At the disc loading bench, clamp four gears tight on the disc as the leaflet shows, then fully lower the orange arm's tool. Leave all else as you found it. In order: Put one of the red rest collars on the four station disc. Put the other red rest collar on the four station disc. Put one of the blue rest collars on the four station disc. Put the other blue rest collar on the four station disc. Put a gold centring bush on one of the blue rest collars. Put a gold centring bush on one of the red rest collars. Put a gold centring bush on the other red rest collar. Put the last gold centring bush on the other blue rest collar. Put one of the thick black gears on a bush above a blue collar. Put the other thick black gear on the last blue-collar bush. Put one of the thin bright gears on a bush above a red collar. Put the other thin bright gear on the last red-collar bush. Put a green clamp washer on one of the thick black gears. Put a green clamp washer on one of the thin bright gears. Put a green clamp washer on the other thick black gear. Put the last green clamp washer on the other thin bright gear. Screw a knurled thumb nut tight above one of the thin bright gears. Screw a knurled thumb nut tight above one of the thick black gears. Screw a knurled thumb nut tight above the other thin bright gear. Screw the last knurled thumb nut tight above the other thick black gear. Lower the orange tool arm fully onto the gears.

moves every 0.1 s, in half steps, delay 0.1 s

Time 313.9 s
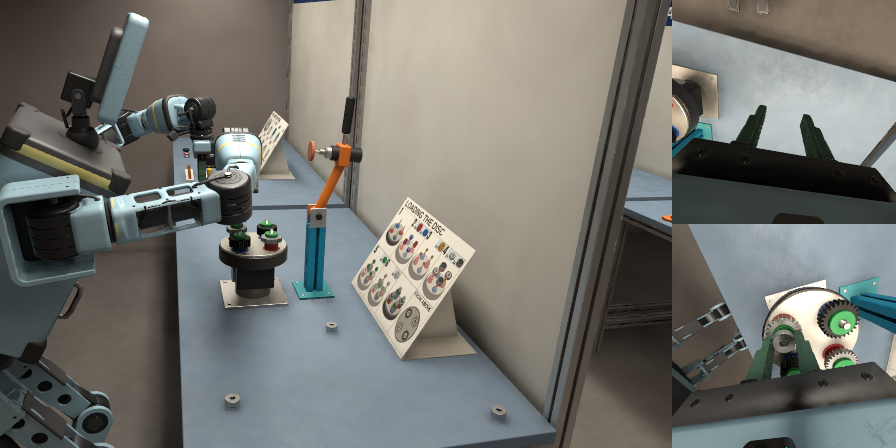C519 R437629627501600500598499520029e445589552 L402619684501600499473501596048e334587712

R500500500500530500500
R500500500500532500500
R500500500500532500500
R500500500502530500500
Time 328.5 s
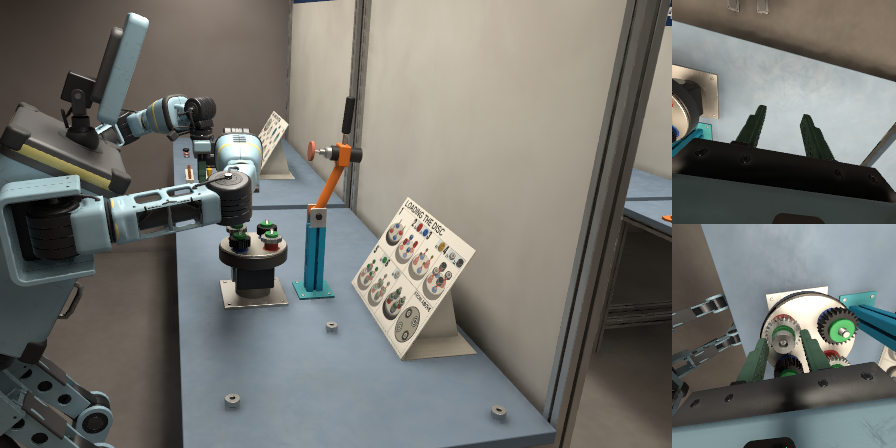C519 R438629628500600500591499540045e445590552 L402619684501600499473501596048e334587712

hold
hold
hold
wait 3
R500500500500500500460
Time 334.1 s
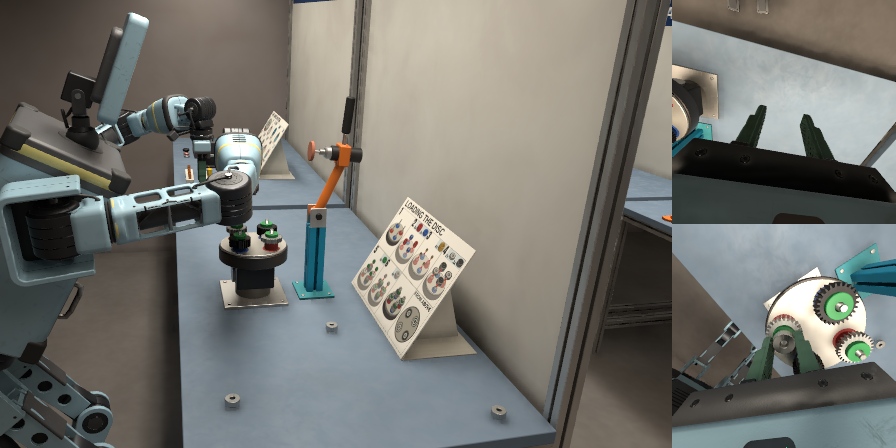C519 R437629628500600501600500491029e445590552 L402619684501600499473501596048e334587712

R500500500500510500500
R500500500500510500500
R500500500500510500500
R500500500500510500500
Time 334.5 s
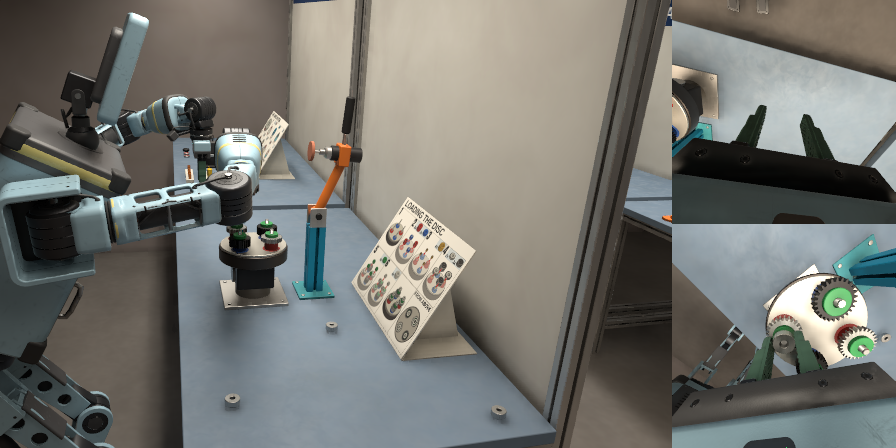C519 R437629628501600501599500484029e445590552 L402619684501600499473501596048e334587712

R500500500500508500500
R500500500500508500500
R500500500500498500500
hold
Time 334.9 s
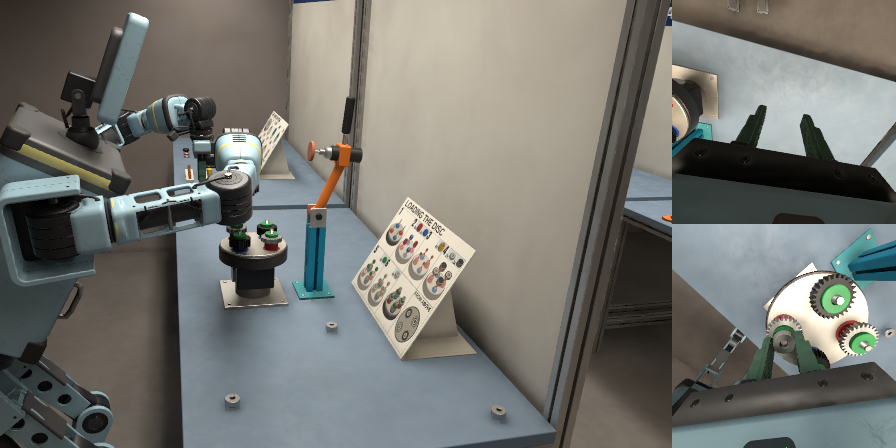C519 R437629628501600501598500479029e445590552 L402619684501600499473501596048e334587712

hold
hold
hold
R500500500500498500516
hold
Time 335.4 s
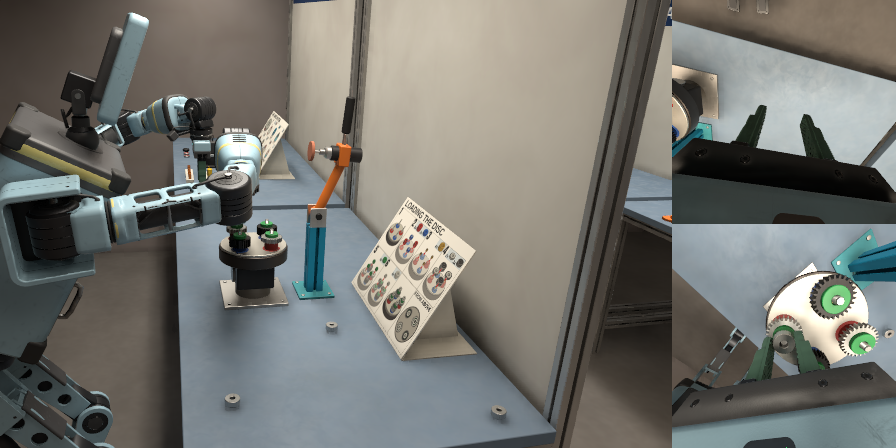C519 R437629628501600501598500480029e445590552 L402619684501600499473501596048e334587712

hold
hold
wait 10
R500500500500500500460
R500500500500500500460
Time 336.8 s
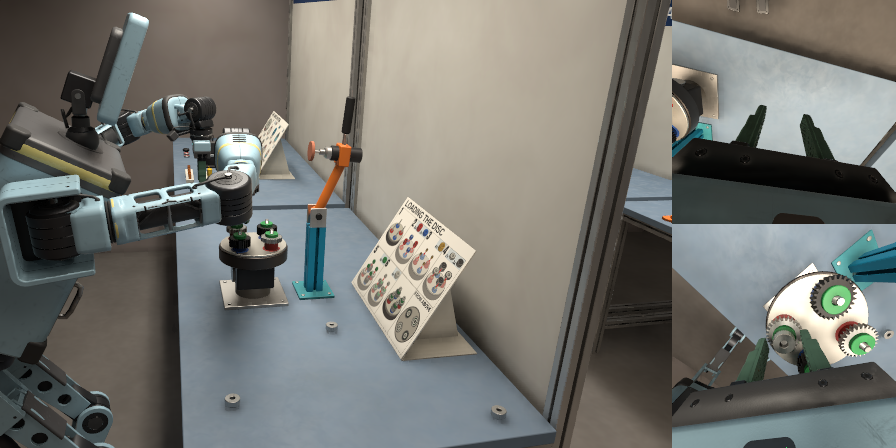C519 R437629628500600501598500481045e445590552 L402619684501600499473501596048e334587712

R500500500500500500460
R500500500500500500469
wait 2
R500500500500502500500
R500500500500506500500
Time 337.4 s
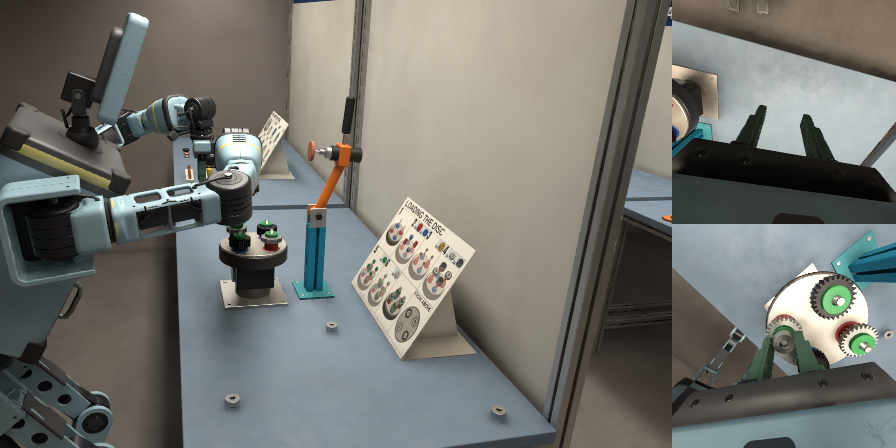C519 R437629628501600501598500481029e445590552 L402619684501600499473501596048e334587712

R500500500500512500500
R500500500500514500500
R500500500500514500500
R500500500500514500500
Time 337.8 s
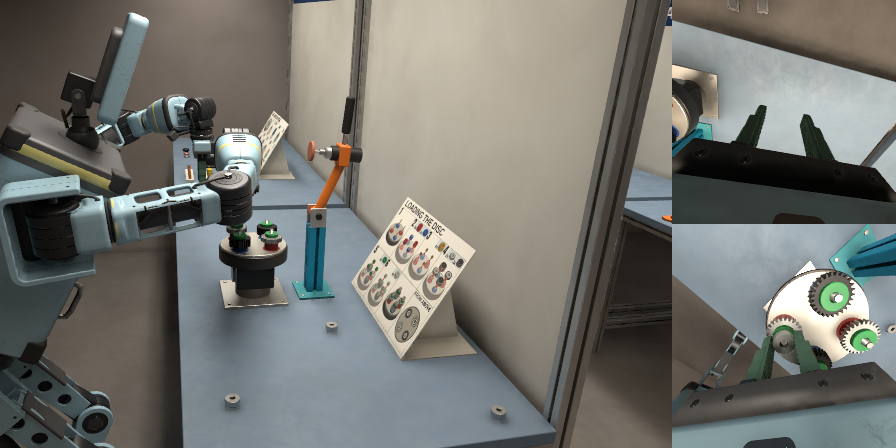C519 R437629628501600501597500474029e445590552 L402619684501600499473501596048e334587712

R500500500500514500500
R500500498500512500500
R500500498500512500500
R500500500500512500500
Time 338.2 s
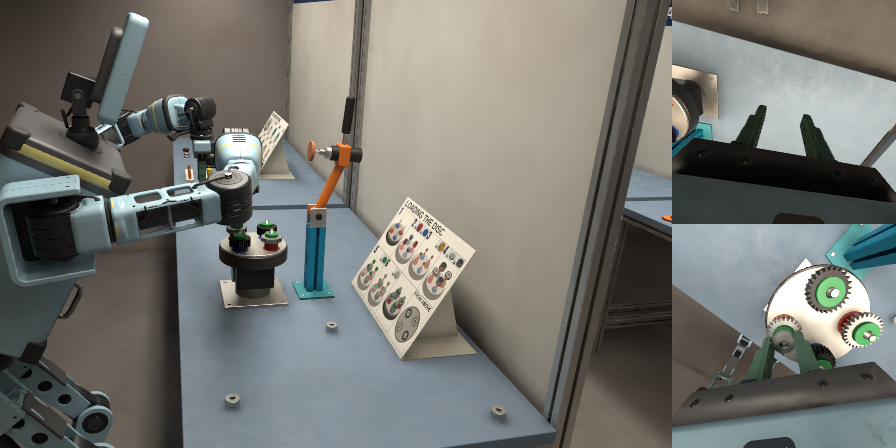C519 R437629627501600501594500466029e445590552 L402619684501600499473501596048e334587712

R500500500500514500500
R500500500500514500500
R500500500500512500500
R500500500500514500500
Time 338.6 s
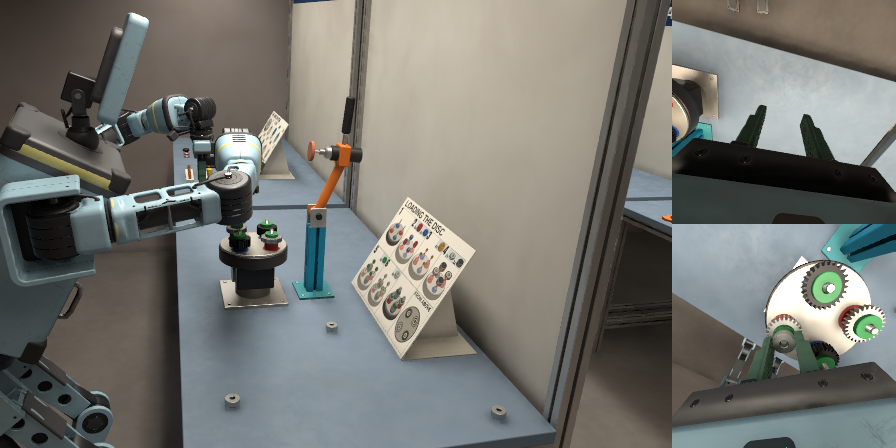C519 R437629627501600501591500458029e445590552 L402619684501600499473501596048e334587712

R500500500500514500500
R500500500500514500500
R500500500500512500500
R500500500500508500500
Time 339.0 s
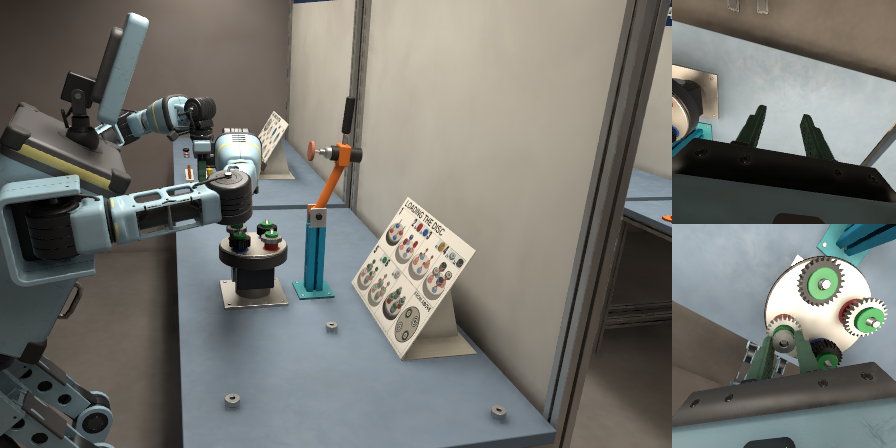C519 R437629627501600501587500451029e445590552 L402619684501600499473501596048e334587712

hold
hold
R500500500500502500515
hold
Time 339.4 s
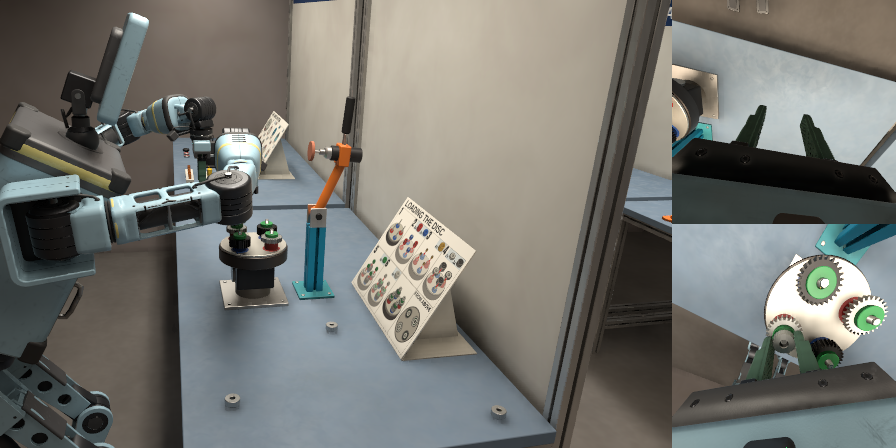C519 R437629627501600501586500449029e445589552 L402619684501600499473501596048e334587712

hold
hold
R500494500
R500480500
R503466493e498464492
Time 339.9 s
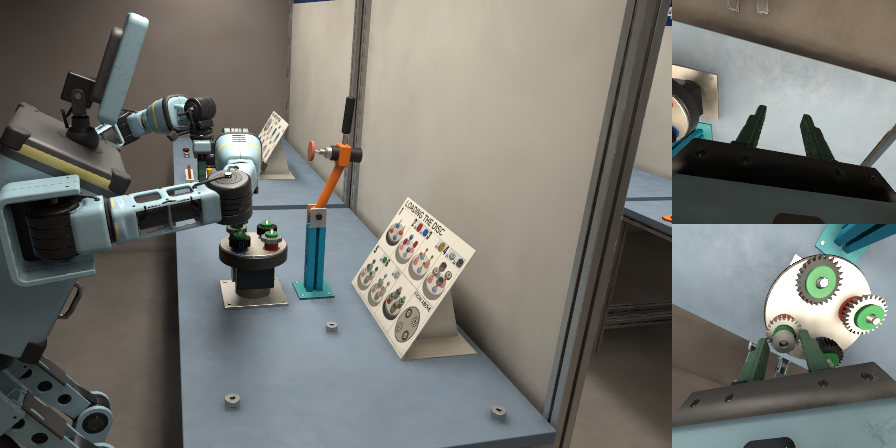C519 R437629627501600501586500449044e445589552 L402619684501600499473501596048e334587712

R506458472500496500500
R510462446500488500500e519470450
R510480422500476500500e525472422
R511492407500468500500
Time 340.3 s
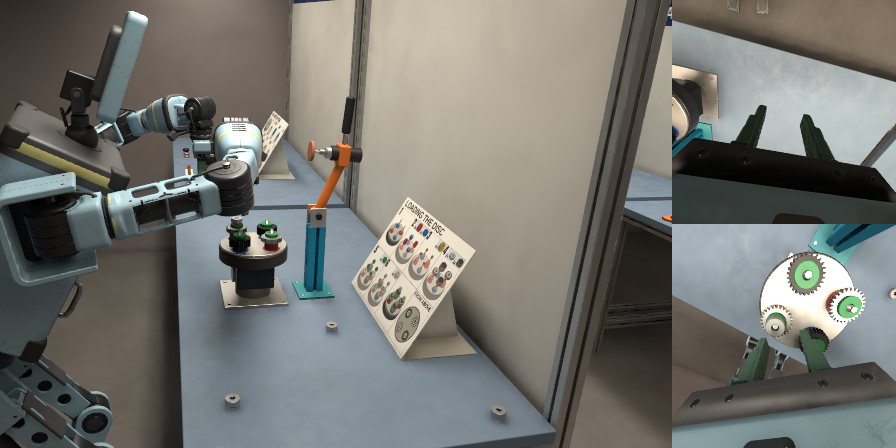C519 R438621621501600501588500452044e447583546 L402619684501600499473501596048e333587712

R510500403498464500500e525496406
R509506406499464502504
R511504405499466502500
R512504403498466500500
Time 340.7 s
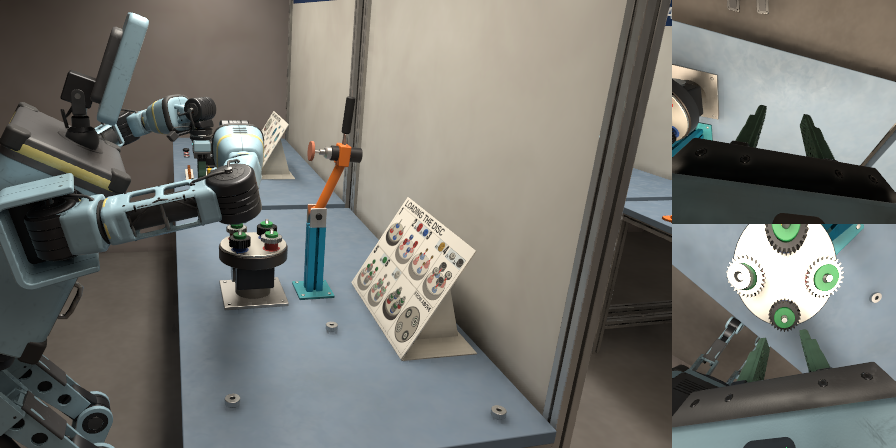C519 R441620601501600501597500476044e452581526 L402619684501600499473501596048e334587712

R516510404500464500497
R517514406500464500500
R515520406498466500500
R511524407498466500500e487520409
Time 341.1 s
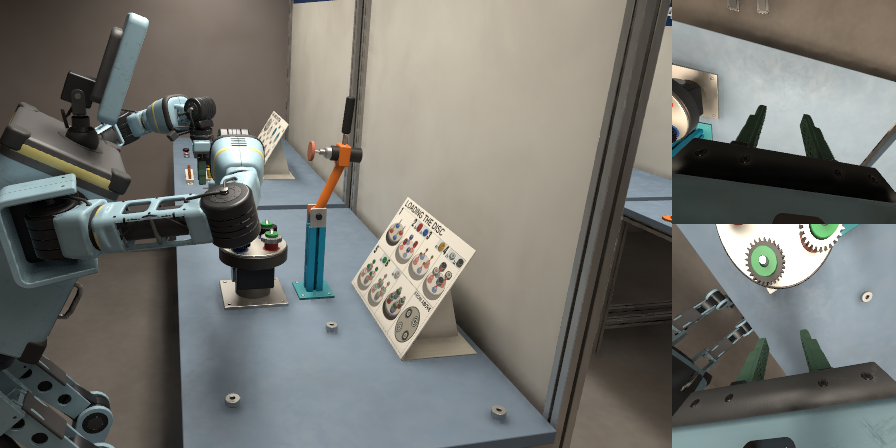C519 R444622581501600502600499502045e453586505 L402619684501600499473501596048e334587712

R511528407498466500500
R512530409498466500500
R514528410498466500500
R514526410500466500500
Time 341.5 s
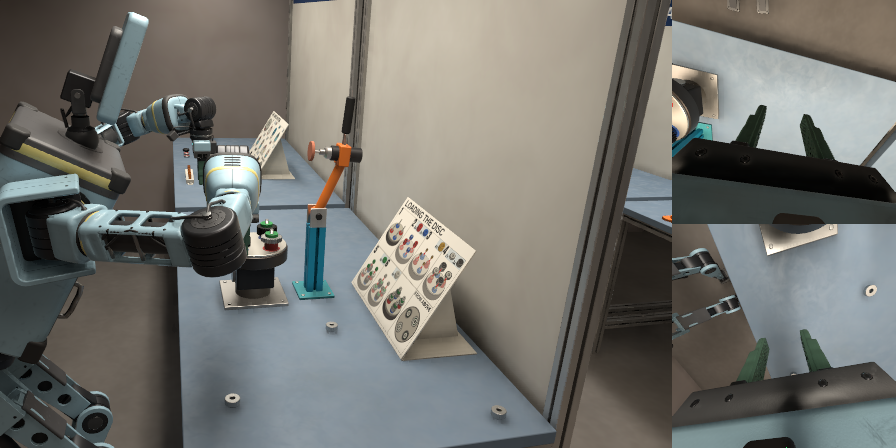C519 R446628560500600501596499527045e449591485 L402619684501600499473501596048e333587712

R514528410500464500500
R512530413498464500500
R513530415498466500500
R512530413500466500500
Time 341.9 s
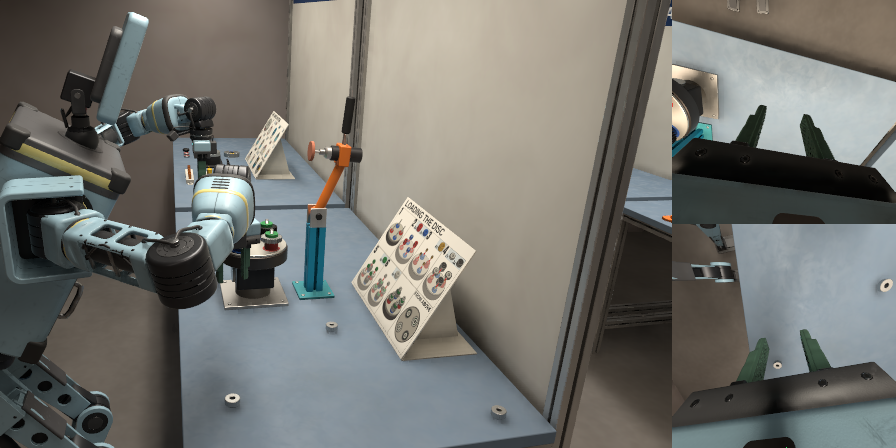C519 R449634541500600501586499552045e440596466 L402619684501600499473501596048e333587712

R510532411500466500500
R512532409498466500500
R514532410498464500500
R516532412500464500500
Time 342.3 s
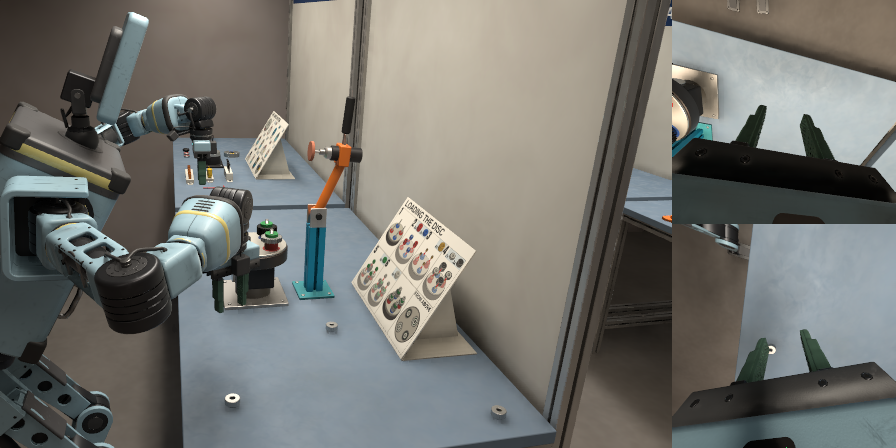C519 R451641522500600501570500572045e425599450 L402619684501600499473501596048e333587712

R515534414500466500500
R514540421500466498500
R511556434500464498500
R507568451498468500500
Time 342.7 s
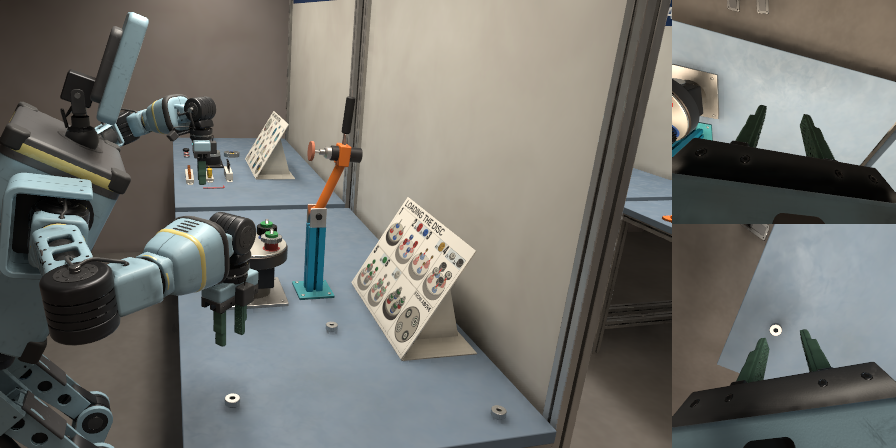C519 R454649503500600501549499587045e410598440 L402619684501600499473501596048e333587712

R502568473498480500500
R499558488500490500500
R500544498
R500530500
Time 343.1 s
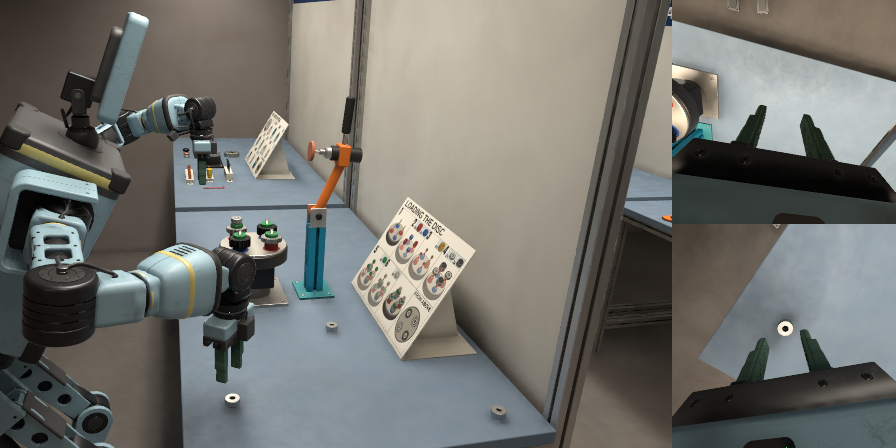C519 R455663496499600500534500594045e406598438 L402619684501600499473501596048e333587712

hold
hold
hold
R500500500
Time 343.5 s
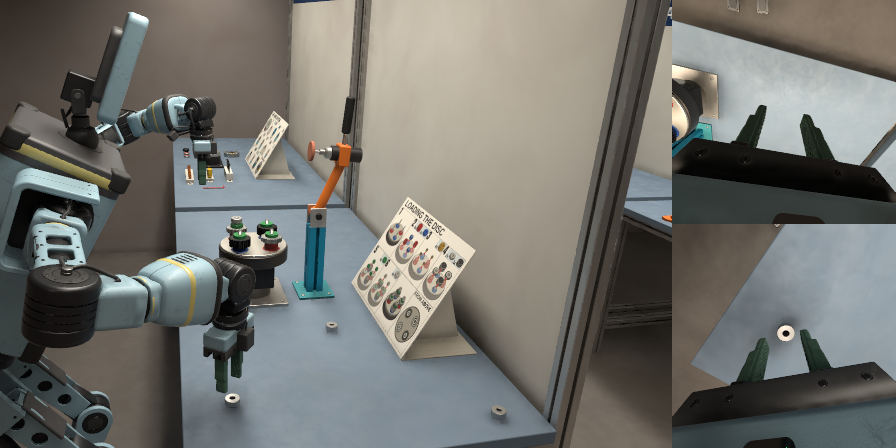C519 R455667496500600500534500594045e406598438 L402619684501600499473501596048e334587712

hold
R500504500
R502510500
R504516499
R504522501500500498503
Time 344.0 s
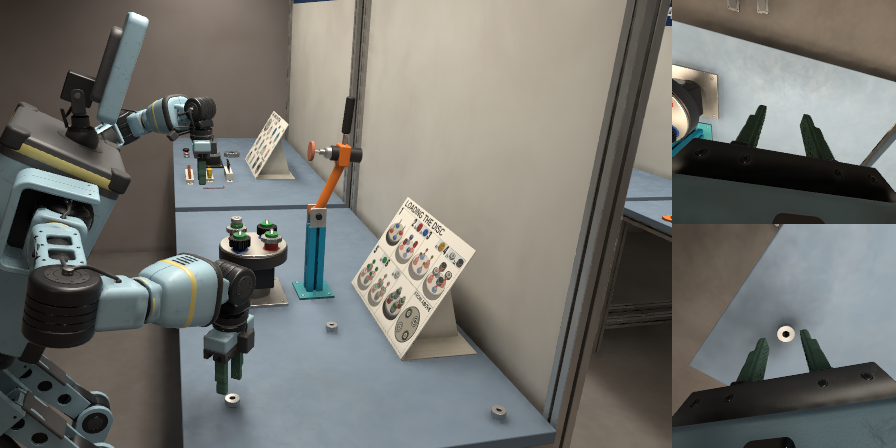C519 R455668496500600500534500594045e406598438 L402619684501600499473501596048e334587712

R504526501
R502530501500500500494
R502528500
R502524500
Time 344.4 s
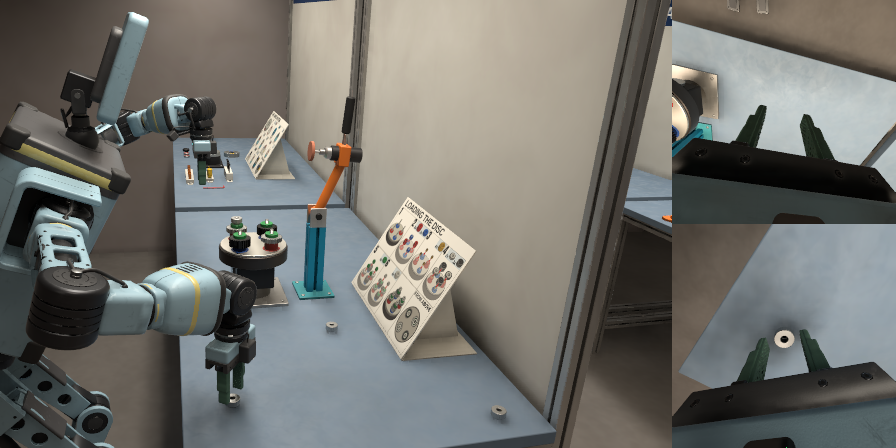C519 R456674496500600500534500594042e408599439 L402619684501600499473501596048e334587712

R502518500
R500512500
R500508500
hold
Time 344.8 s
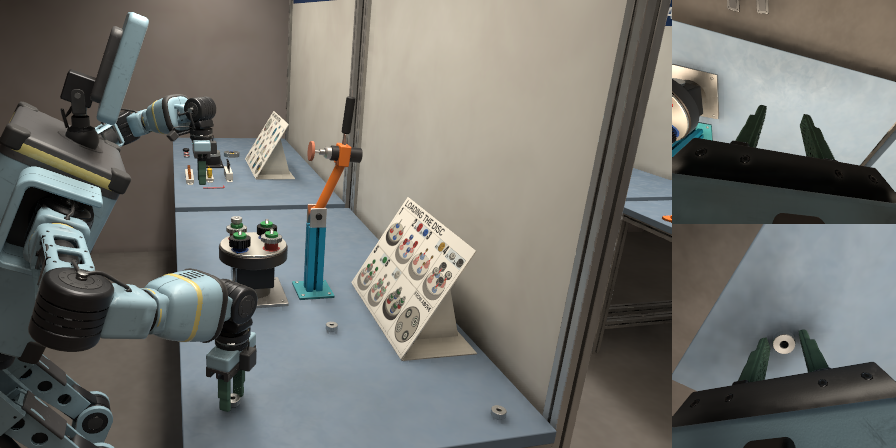C519 R456678496500600500534500594042e409600439 L402619684501600499473501596048e334587712

hold
hold
R500500498500500500493
hold
R500500500
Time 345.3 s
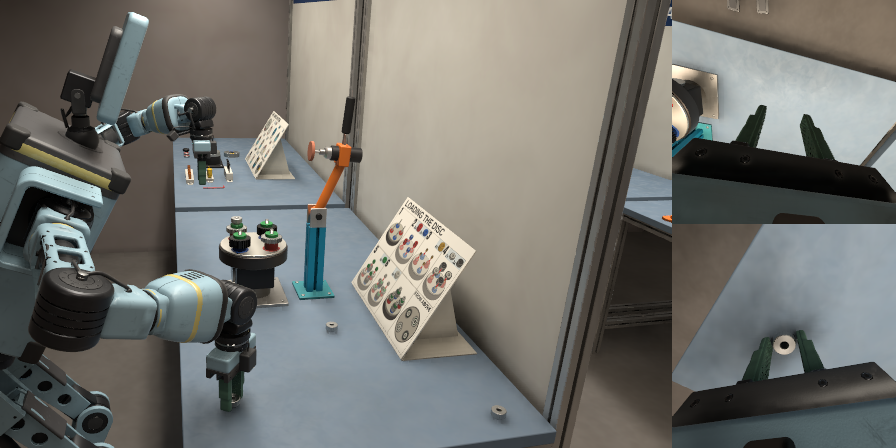C519 R456678496500600500534500594035e409600439 L402619684501600499473501596048e334587712

hold
R500500500500500500465
hold
hold
hold
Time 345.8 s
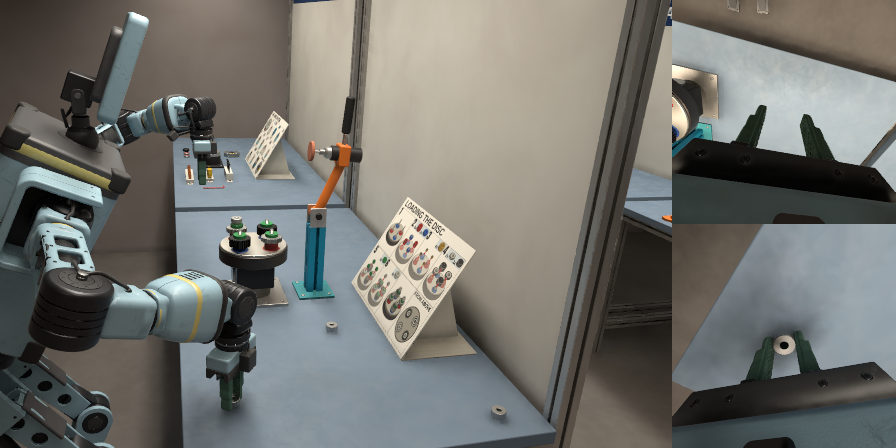C519 R456678496500600500534500594029e409600439 L402619684501600499473501596048e334587712

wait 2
R498484500
R499466502
R501446506
R502432510
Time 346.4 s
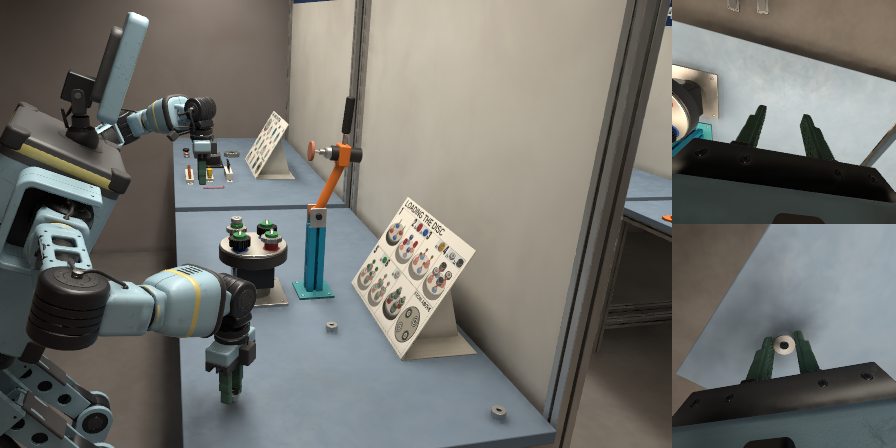C519 R456673496500600500534500594029e408600439 L402619684501600499473501596048e334587712

R500424527500496500500
R498426544500492500500
R500434560500482500500
R502442569500472500500
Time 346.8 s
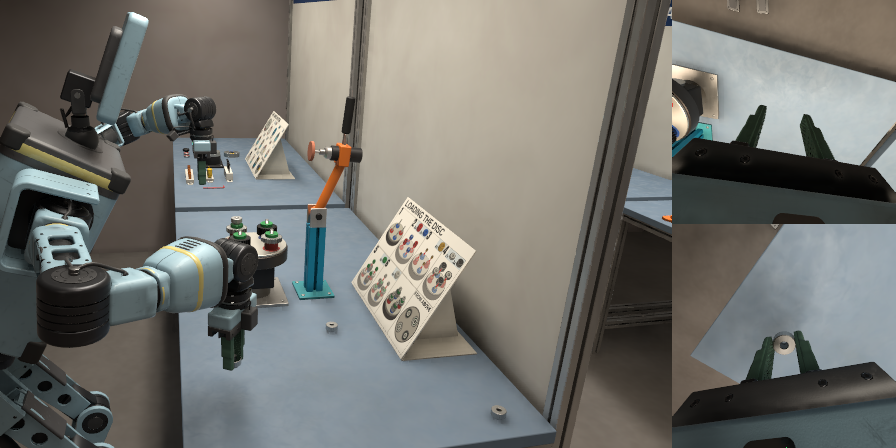C519 R456657503501600500530499596029e410599440 L402619684501600500473501596048e334587712

R502450578498468500500
R500454580500468500500
R501458582500468500500e569502556
R501462582500470500500
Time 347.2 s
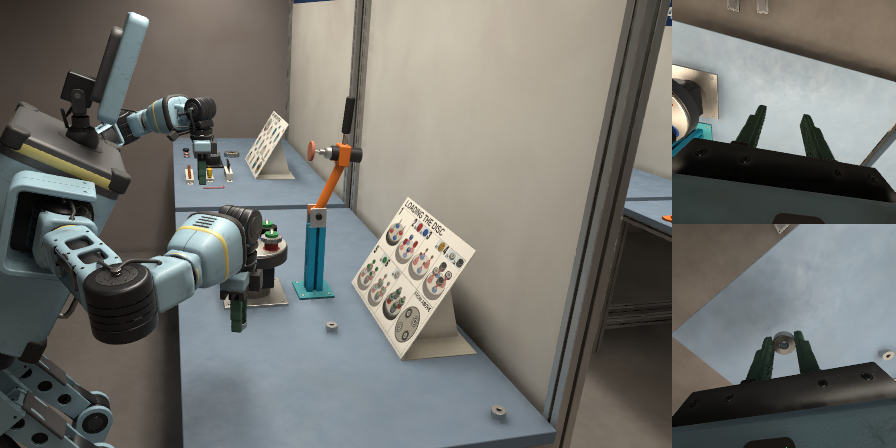C519 R456646520501600500506500600029e423602449 L402619684501600500473501596048e334587712

R499462584500470500500
R499464584500468500500
R499462584500468500500
R501460584500468500500
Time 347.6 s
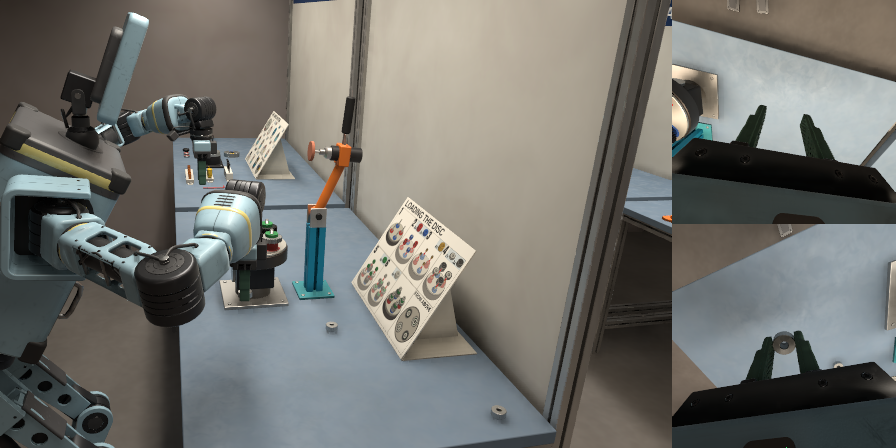C519 R456638538500600500483500598029e437601463 L402619684501600500473501596048e334587712

R501460584500468500500e545474578
R501462582500468500500e536458576
R501462582500468500500e529448573
R501466582502470501500e524452575
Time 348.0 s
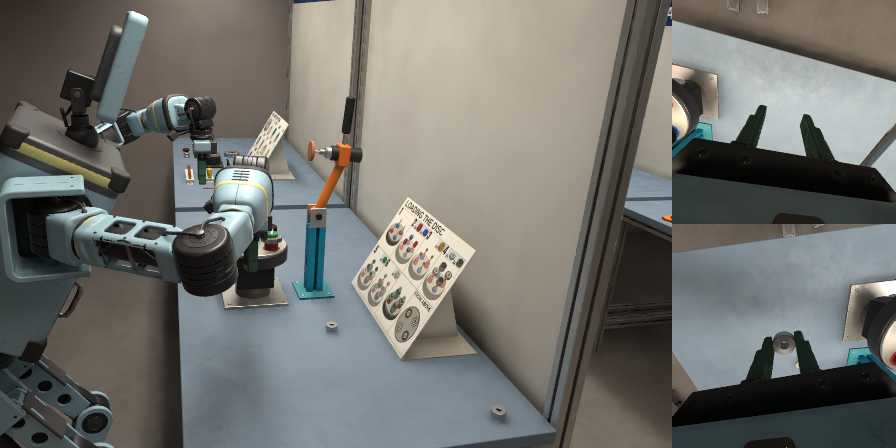C519 R457630556500600499459501591029e448596480 L402618684501600500473501596048e333586712

R501466584502470500500e518452578 Le500504500
R502468586500468500500
R498476587500468500500e514474585
R496482589502468500500
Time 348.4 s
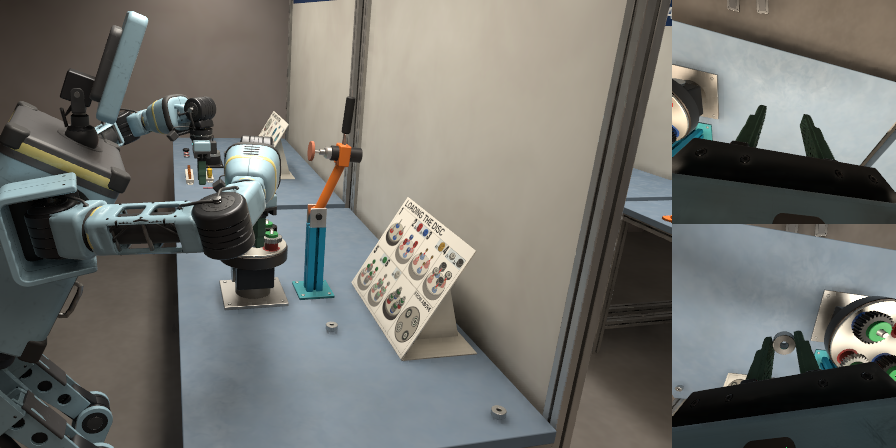C519 R457623575499600499439500579029e452586497 L402619684501600500473501596048e334587712

R496488589501468498500
R498492589500470498500
R501498590500470500500
R501500592500470500500
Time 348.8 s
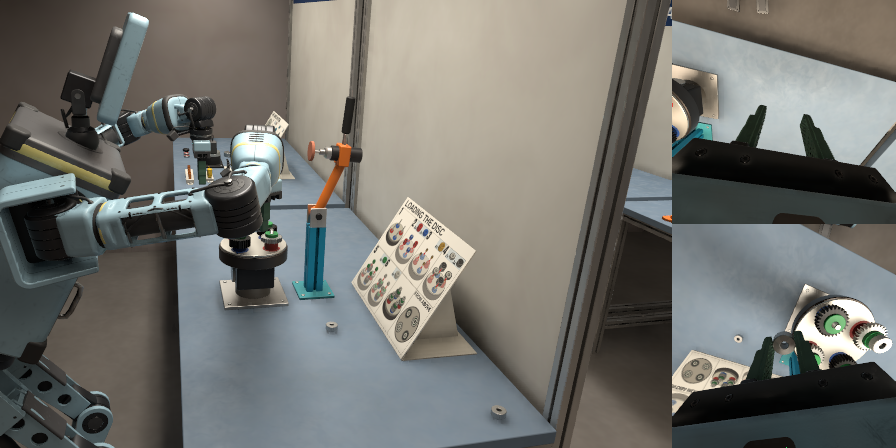C519 R456620594500600499422501563029e453584517 L402619684501600500473501596048e334587712

R501502592502474500500
R501502590502480500500
R502504588
R502504586500496498500
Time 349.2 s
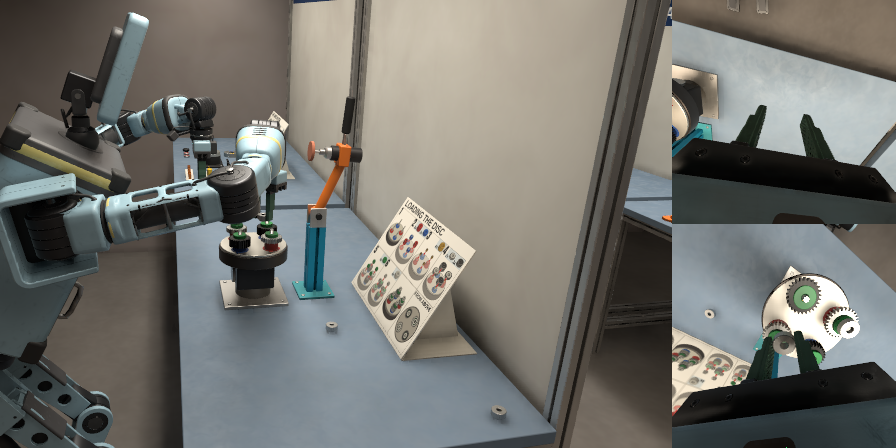C519 R457621614499600500413500548029e450583537 L402619684501600500473501596048e334587712

R501504576
R500504564
R501502549
R500500535
